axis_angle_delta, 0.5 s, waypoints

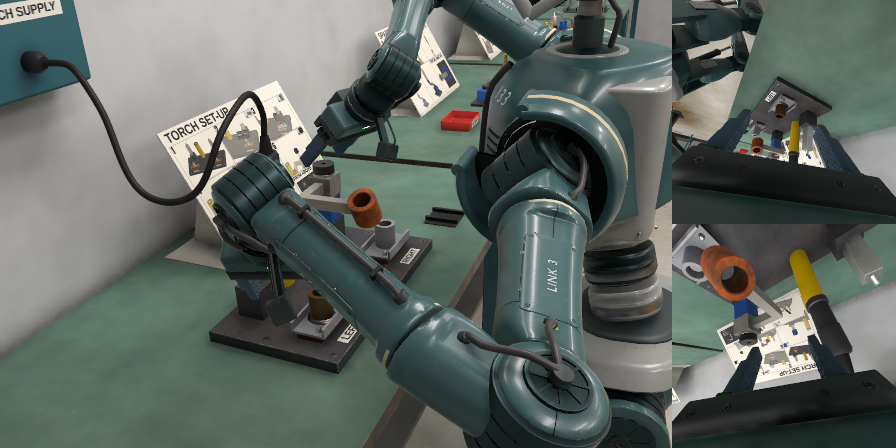R 420 4 1111, 68 -21 -70, 33 94 4, 65. L 303 338 1065, 18 -55 -82, 95 31 0, 89. Base. Camera -48 914 1460, 41 -81 -42, -91 -42 -7

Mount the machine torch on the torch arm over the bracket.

right position: 1.7 4.0 -1.5; rotation: -0.27 -0.52 0.81 18.5
left position: 0.0 0.0 0.0
